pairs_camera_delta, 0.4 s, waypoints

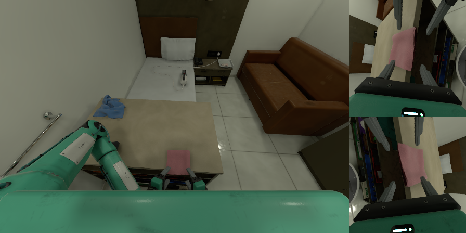R 72 320 619, -32 -24 92, 4 -97 -24, 70. L -38 313 621, 42 -19 89, -5 97 23, 70. Base. Head 0 50. Camera 1504, 0 -64 -77

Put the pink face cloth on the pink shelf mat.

R: position x=+0 y=+6 z=+28 rotation rx=+2.3 ry=+0.2 rz=+0.0 | L: position x=+1 y=+5 z=+29 rotation rx=+2.3 ry=+0.4 rz=-0.5 | base forward=+0 left=+0 turn_left=+0.0
